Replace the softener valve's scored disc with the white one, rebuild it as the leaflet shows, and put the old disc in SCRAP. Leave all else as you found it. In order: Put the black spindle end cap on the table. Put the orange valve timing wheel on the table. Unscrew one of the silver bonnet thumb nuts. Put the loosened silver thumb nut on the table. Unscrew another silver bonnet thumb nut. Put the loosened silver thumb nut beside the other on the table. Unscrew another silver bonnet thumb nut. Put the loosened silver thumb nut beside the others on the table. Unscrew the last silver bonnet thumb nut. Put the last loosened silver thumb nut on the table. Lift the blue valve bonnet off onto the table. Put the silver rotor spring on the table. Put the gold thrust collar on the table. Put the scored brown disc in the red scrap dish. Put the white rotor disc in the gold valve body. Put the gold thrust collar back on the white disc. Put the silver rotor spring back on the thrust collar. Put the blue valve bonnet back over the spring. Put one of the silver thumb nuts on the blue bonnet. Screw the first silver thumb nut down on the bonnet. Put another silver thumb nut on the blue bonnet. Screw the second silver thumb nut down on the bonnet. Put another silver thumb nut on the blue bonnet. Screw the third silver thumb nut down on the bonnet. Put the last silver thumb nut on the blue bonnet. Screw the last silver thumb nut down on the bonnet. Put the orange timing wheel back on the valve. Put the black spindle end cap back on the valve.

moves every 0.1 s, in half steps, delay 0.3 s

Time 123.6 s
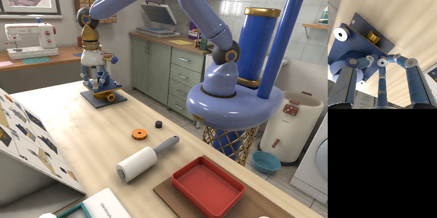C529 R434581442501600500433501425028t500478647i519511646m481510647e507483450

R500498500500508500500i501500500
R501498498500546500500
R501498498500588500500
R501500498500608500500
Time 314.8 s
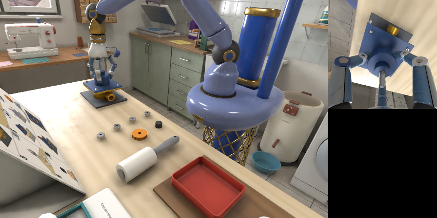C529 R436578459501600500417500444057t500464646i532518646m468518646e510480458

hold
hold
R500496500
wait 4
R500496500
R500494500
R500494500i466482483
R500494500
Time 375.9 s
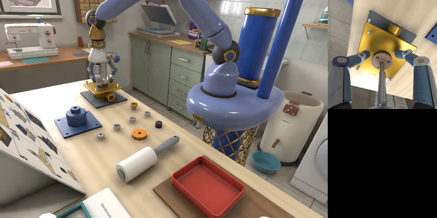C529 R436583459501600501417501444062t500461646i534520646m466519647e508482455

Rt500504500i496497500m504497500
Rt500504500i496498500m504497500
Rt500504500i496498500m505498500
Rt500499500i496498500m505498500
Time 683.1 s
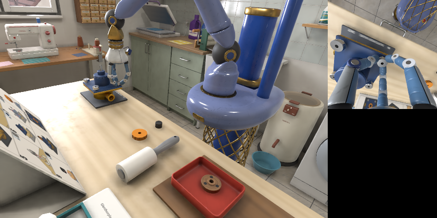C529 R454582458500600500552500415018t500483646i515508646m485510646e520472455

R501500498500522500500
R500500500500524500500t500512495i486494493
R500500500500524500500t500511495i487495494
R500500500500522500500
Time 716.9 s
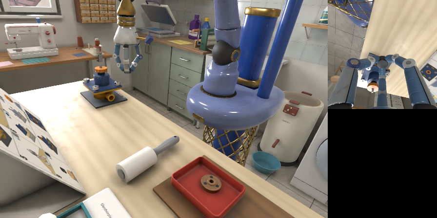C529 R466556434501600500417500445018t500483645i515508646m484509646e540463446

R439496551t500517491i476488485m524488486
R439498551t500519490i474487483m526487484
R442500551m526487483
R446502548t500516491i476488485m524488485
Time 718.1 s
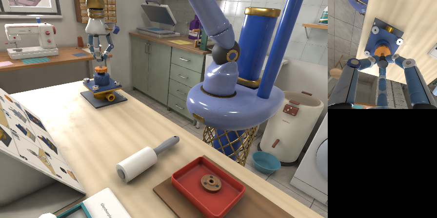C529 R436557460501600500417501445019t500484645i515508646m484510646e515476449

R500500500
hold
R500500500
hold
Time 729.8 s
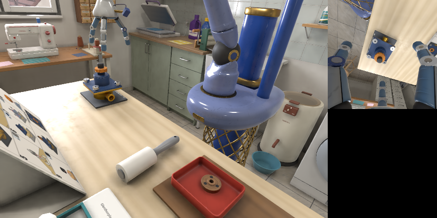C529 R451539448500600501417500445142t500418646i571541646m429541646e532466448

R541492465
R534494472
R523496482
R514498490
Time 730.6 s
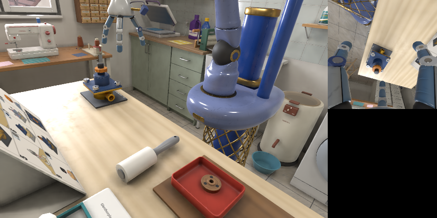C529 R465536436500600501417501445142t500418647i571541646m429541646e544462449

hold
hold
hold
hold
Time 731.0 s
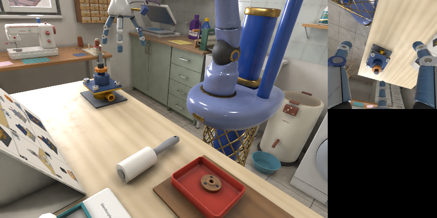C529 R465536436501600500417501445142t500418647i571541646m429541646e544462449

hold
R500498500
hold
hold
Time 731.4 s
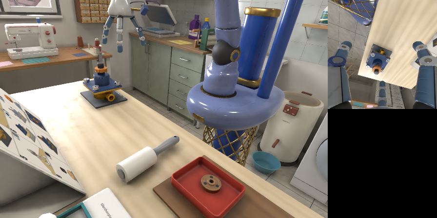C529 R465536436501600500417501445142t500418647i571541646m429541646e544462449

done
